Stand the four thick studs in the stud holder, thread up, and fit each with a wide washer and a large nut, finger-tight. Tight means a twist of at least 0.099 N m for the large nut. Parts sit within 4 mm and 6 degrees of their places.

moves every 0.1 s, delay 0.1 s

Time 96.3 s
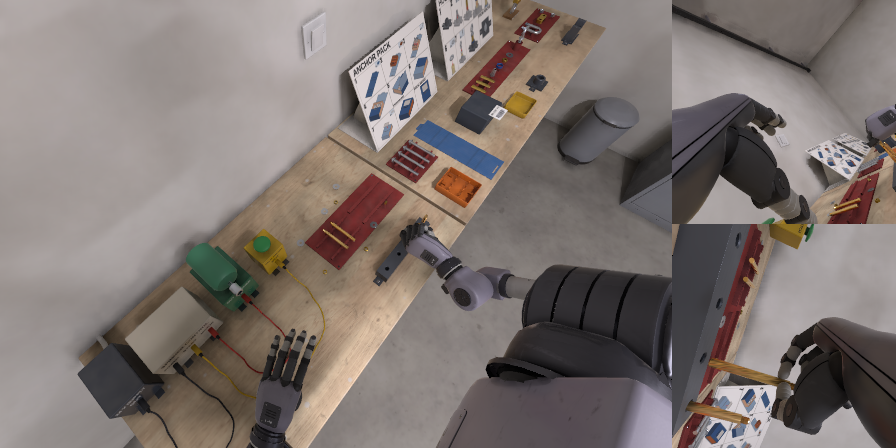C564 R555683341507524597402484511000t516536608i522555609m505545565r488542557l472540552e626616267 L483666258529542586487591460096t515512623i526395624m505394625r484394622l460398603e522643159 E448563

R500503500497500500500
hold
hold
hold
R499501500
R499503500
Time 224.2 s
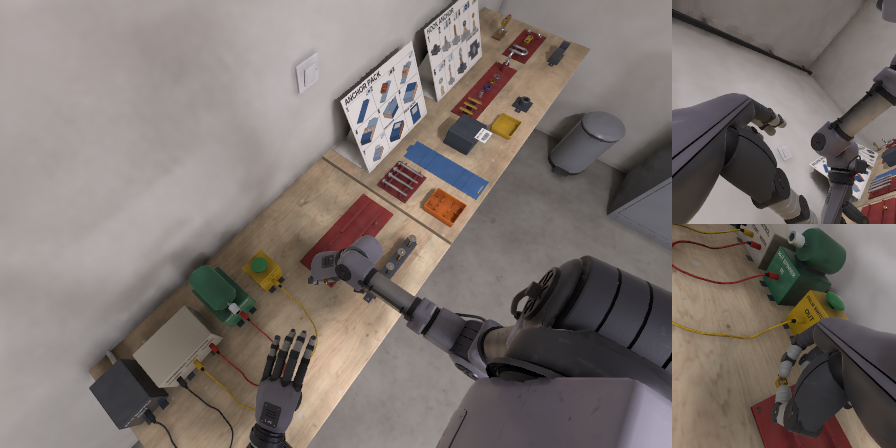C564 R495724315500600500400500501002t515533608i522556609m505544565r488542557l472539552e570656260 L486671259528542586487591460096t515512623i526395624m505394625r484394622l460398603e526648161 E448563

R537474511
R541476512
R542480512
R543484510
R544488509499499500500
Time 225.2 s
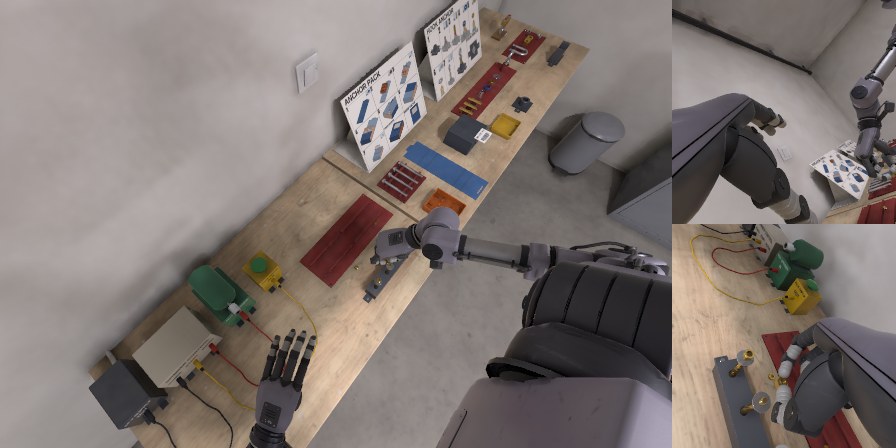C564 R540709324501600499400501499002t515533608i522556609m505544565r488542557l472539552e622624286 L486671259528542586487591460096t515512623i526395624m505394625r484394622l460398603e526649161 E448563

R504512499500500499500
R501506500
hold
hold
hold
R500503500500500501500
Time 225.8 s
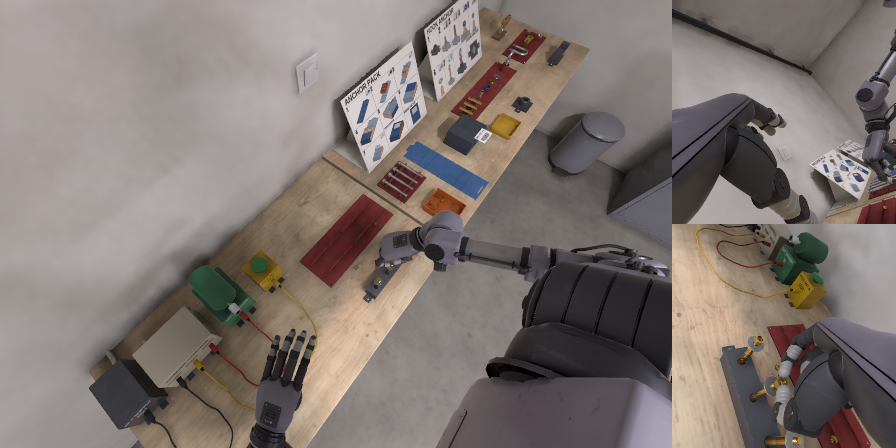C564 R542713324502600499400502499002t515533608i522556609m505544565r488542557l472539552e622625285 L486671259528542586487591460096t515512623i526395624m505394625r484394622l460398603e526648161 E448563

R500506500500500502500
R500506499500501501500
R500504500
R500504500500501500500
hold
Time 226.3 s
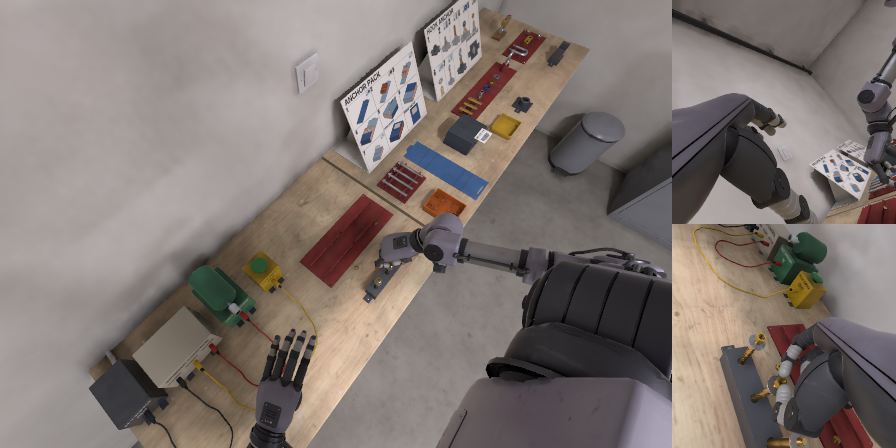C564 R542715324500600499400500500002t515534607i522556609m505544565r488542557l472539552e621626283 L486671259528542586487591460096t515512623i526395624m505394625r484394622l460398603e526648161 E448563

R501502499
R501502499
hold
R501502500500503500500t502503500i500495498
R502502500500519500500
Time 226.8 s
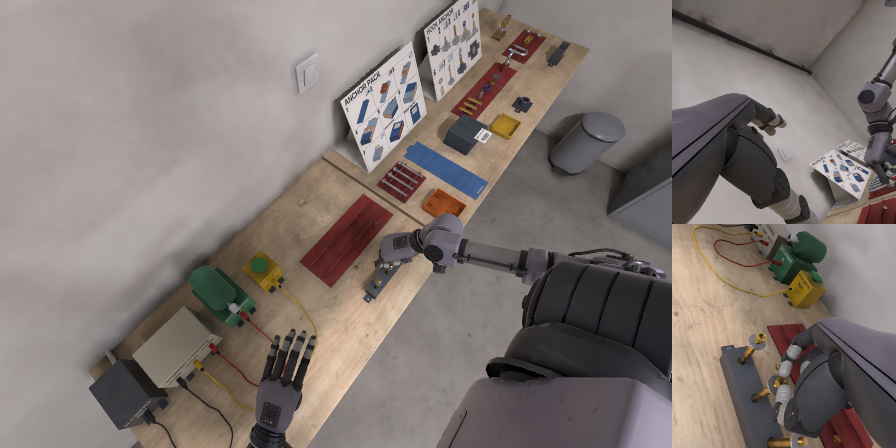C564 R541715324500600499400500500002t515534607i522556609m505544565r488542557l472539552e621626283 L486671259528542586487591460096t515512623i526395624m505394625r484394622l460398603e526648161 E448563

R502503499500536500500
R502503497500545500500
R502503497501546500500
R502503498501545499500
R502503498501545499500
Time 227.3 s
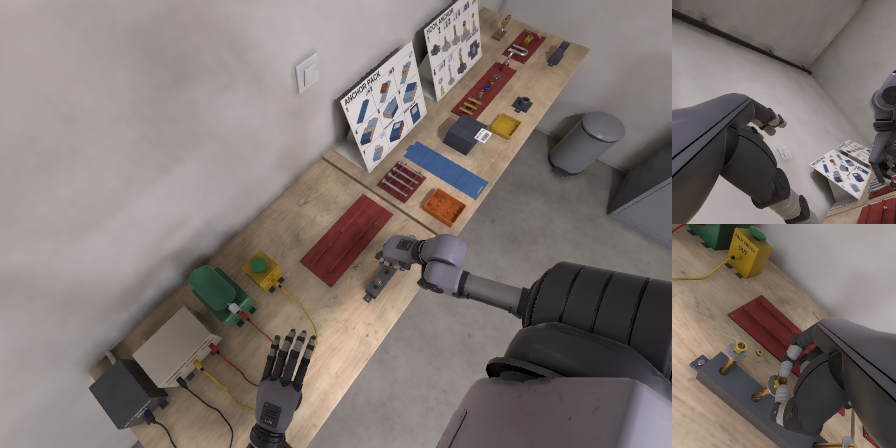C564 R542715324499600499419500559002t516533607i522556609m505544565r488542557l472539552e619633263 L486671259528542586487591460096t515512623i526395624m505394625r484394622l460398603e526648161 E448563

R502503498501546500500
R502502497501546500500
R501502498501547499500
R500502498501542499500
R500502499501526499500
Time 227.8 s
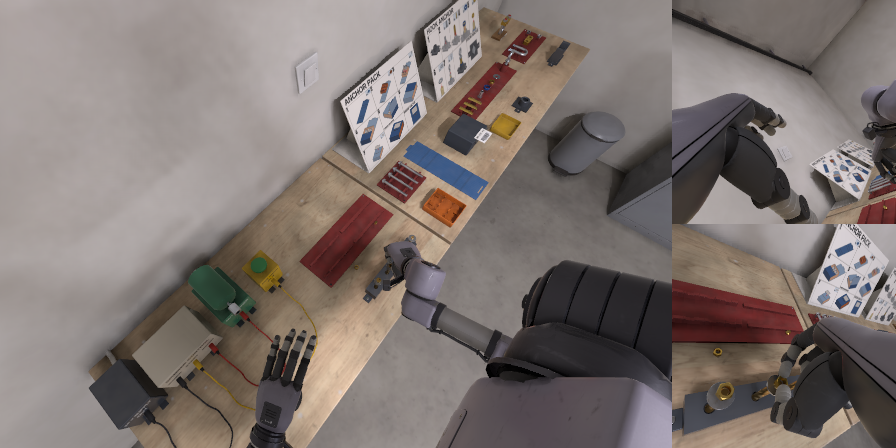C564 R543715323499600499491500600002t516533607i522556609m505544565r488542557l472539552e602644244 L486671259528542586487591460096t515512623i526395624m505394625r484394622l460398603e526648161 E448563

hold
R501502499500502499500
hold
hold
hold
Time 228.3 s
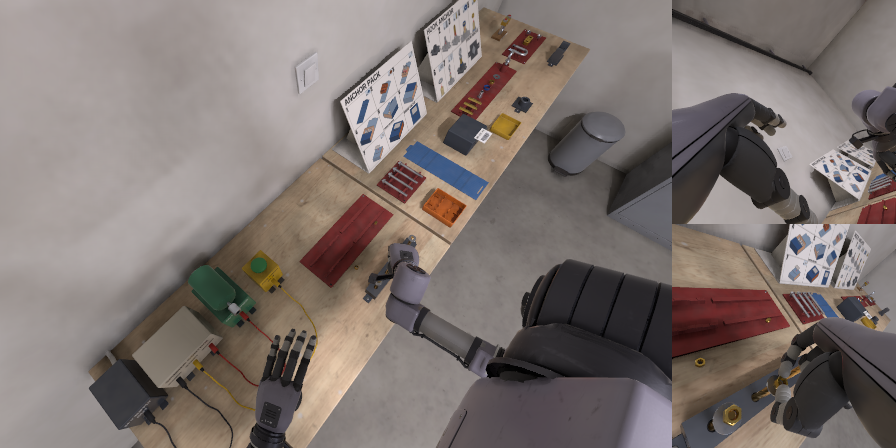C564 R543715323500600500514500599002t516533607i522556609m505544565r488542557l472539552e596647241 L486671259528542586487591460096t515512623i526395624m505394625r484394622l460398603e526648161 E448563

R501502500t501503500i500496498
Rt500501500i500499499
Rt500499500i500501500
hold
R500501500t500499500i500501500
Rt500499500i500501500
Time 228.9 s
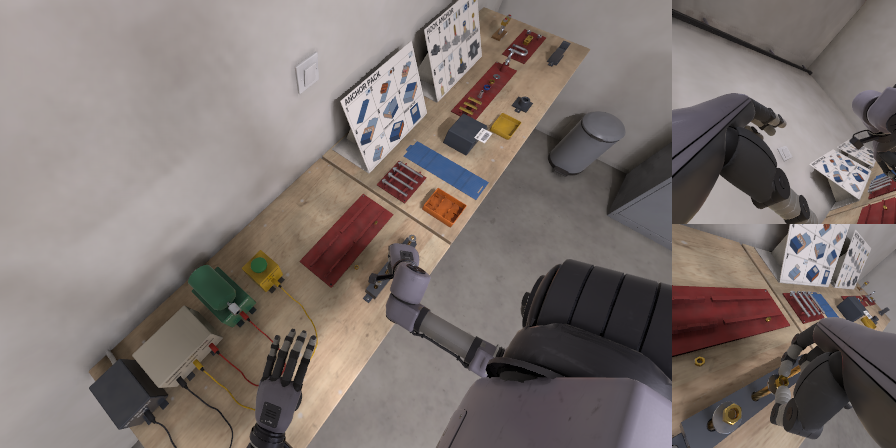C564 R543716323500600500514500599004t515532608i522557609m505544565r488542557l472539552e596647242 L486671259528542586487591460096t515512623i526395624m505394625r484394622l460398603e526648161 E448563

Rt500497500i500503500
Rt500492502i501509500m500499503r500499503l500499502
Rt500495500i501508500m500499505r500499505l500499504
Rt500498500i500505500m500500506r500499505l500498505
Rm500500506r500499505l500499505
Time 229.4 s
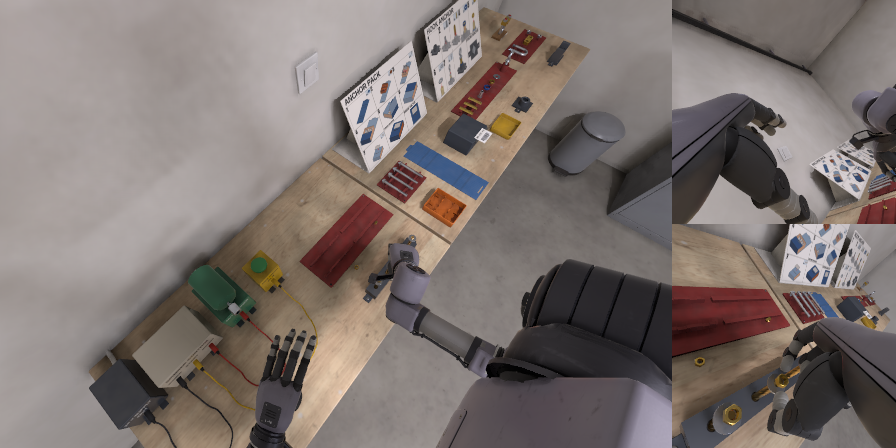C564 R543716323500600500514500599014t515526608i523565609m505543568r488541560l473538554e596647242 L486671259528542586487591460096t515512623i526395624m505394625r484394622l460398603e526648161 E448563

Rt500501500r500499504l500500504
Rm500500503r500499503
R500497500
R500493500r500500501
R500489500
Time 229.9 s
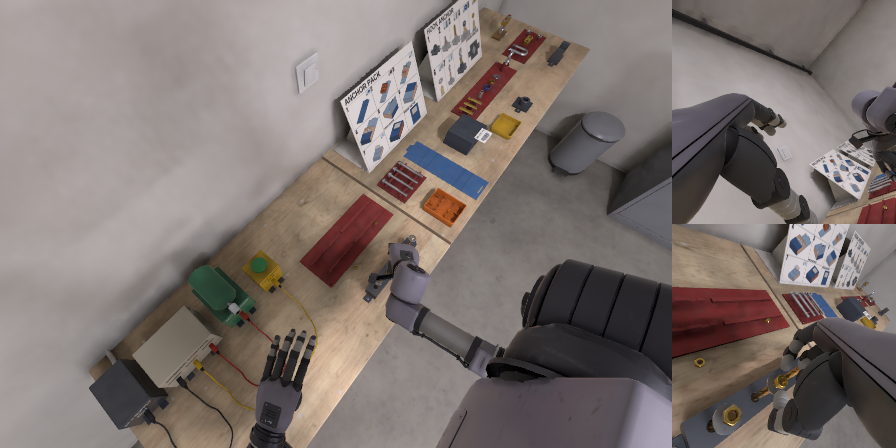C564 R543715323500600500514500599013t515527608i523566609m505544574r489540565l473538559e596647242 L486671259528542586487591460096t515512623i526395624m505394625r484394622l460398603e526648161 E448563

R500488500
R500492500
R500497500
hold
hold
R499498501500496500500
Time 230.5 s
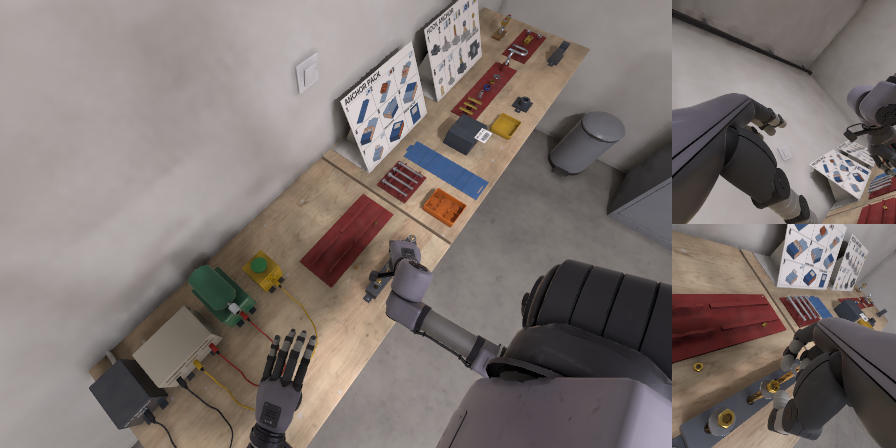C564 R543711323500600500514500599013t515527608i523566609m505544574r489540566l473538559e597646241 L486671259528542586487591460096t515512623i526395624m505394625r484394622l460398603e526648161 E448563

R498496501500492500500
R497495502500487500500
R494495503500483500500
R493495503500481500500
R492495503500481501500
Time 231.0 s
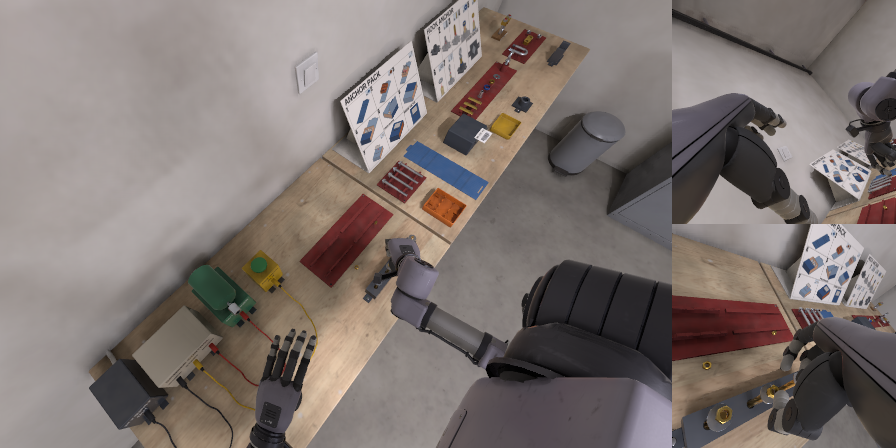C564 R542709324500600500496500600013t515527608i523566609m505544574r489540566l473538559e601645243 L486671259528542586487591460096t515512623i526395624m505394625r484394622l460398603e526648161 E448563

R492496503500481501500
R491496503500481500500
R491497503500481500500
R491498502500481500500
R491499502500481500500
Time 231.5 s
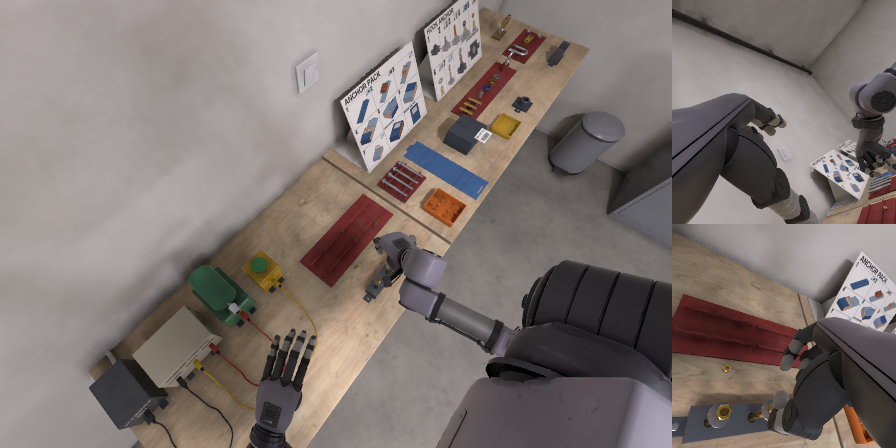C564 R537707326500600500460500592013t515527608i523566609m505544574r489540566l473538559e607642250 L486671259528542586487591460096t515512623i526395624m505394625r484394622l460398603e526648161 E448563

R491499502499482501500
R490499503499481501500
R490500503500481500500
R490501502500481500500
R491502501500482500500
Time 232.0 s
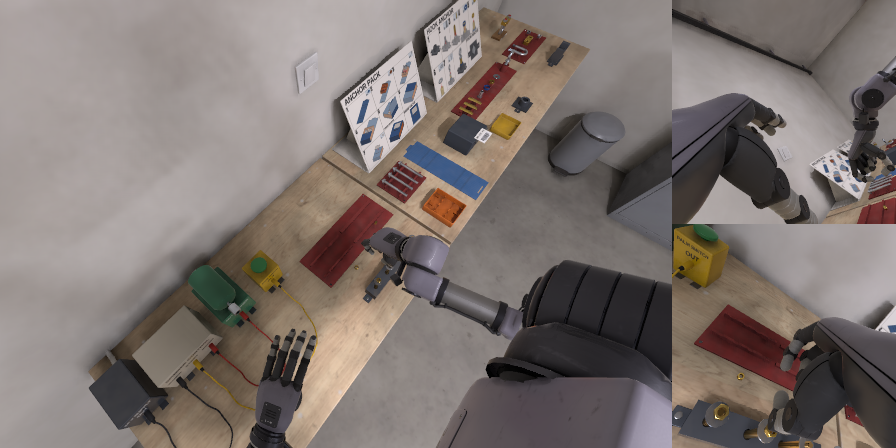C564 R532706327500600500430500571013t515527608i523566609m505544574r489540566l473538559e610641259 L486671259528542586487591460096t515512623i526395624m505394625r484394622l460398603e526648161 E448563

R492502501500481500500
R491503502499481500500
R492503502499481500500
R493504502500482501500
R493506502500481501500
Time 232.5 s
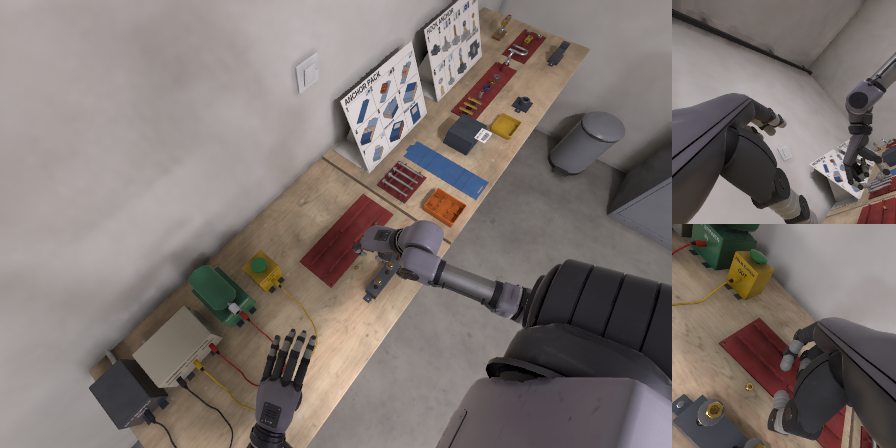C564 R527708327500600500409500542013t515527608i523566609m505544574r489540566l473538559e610640269 L486671259528542586487591460096t515512623i526395624m505394625r484394622l460398603e526648161 E448563

R493507502500481500500
R493507502500481500500
R493507501499481500500
R494507501499481500500
R495507502500481500500
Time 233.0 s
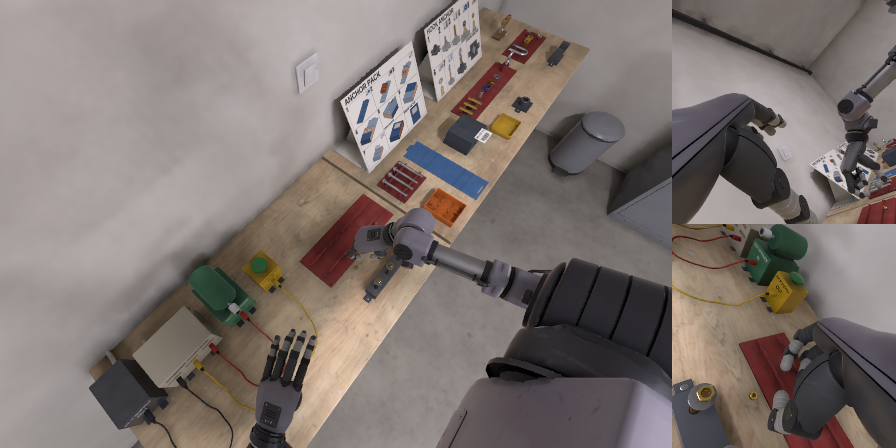C564 R523712328500600500400500507013t515527608i523566609m505544574r489540566l473538559e606640279 L486671259528542586487591460096t515512623i526395624m505394625r484394622l460398603e526648161 E448563

R495508502500481500500
R495508501500481500500
R496508500500482500500
R497508500500482500500
R497508501499481500500
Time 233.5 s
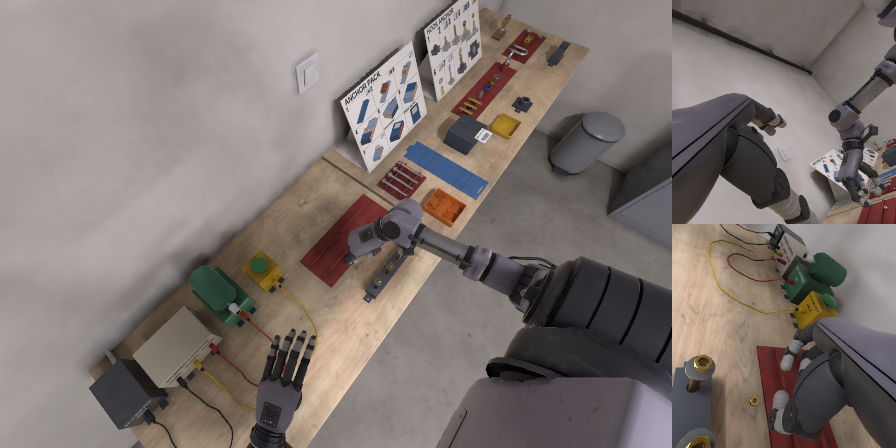C564 R520716329500600500404500471013t515527608i523566609m505544574r489540566l473538559e598643285 L486671259528542586487591460096t515512623i526395624m505394625r484394622l460398603e526648161 E448563

R497509501499481500500
R497509501500481499500
R497509500500481499500
R497510500500481500500
R499510501500482500500
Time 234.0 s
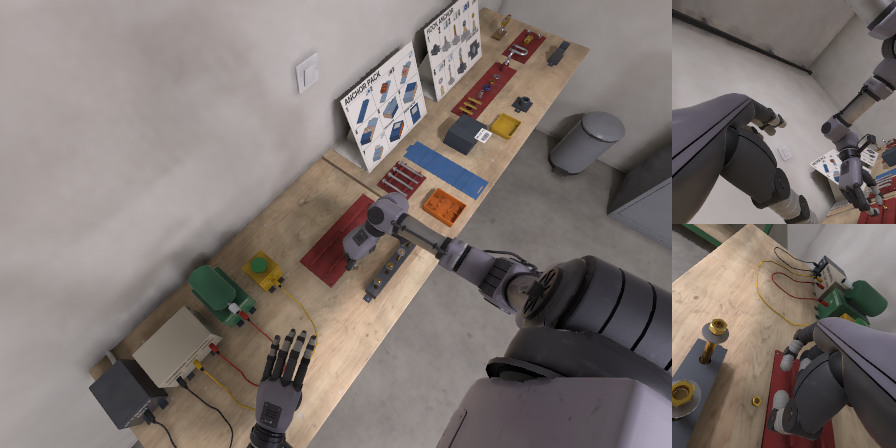C564 R519721329500600500421500439013t515527608i523566609m505544574r489540566l473538559e585647289 L486671259528543586487591460096t515512623i526395624m505394625r484394622l460398603e526648161 E448563

R499510501500482499500
R499509501500481499500
R499509500500481500500
R499510500500481500500
R499510500500481499500
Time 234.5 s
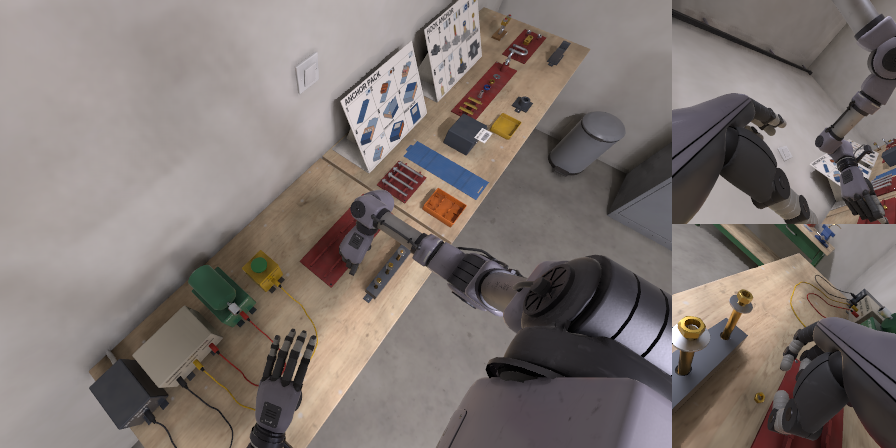C564 R518726329500600500448499415013t515527608i523566609m505544574r489540566l473538559e571649292 L486671259528543586487591460096t515512623i526395624m505394625r484394622l460398603e526648161 E448563

R499509500500482499500
R500509500501482500500
R500509500501482500500
R500509500500489499500
R500509500
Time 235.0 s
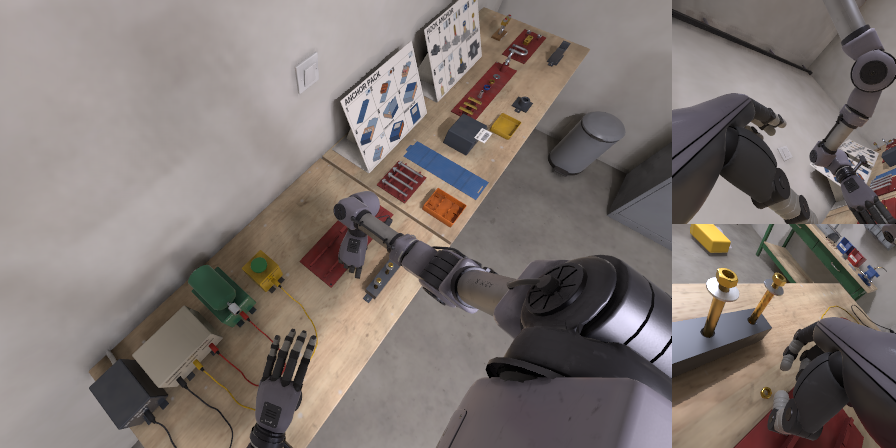C564 R518732329499600500481500402013t515527608i523566609m505544574r489540566l473538559e557649294 L486671259528543586487591460096t515512623i526395624m505394625r484394622l460398603e526648161 E448563

R501509500
R500509500
R499508500
R500505500
hold
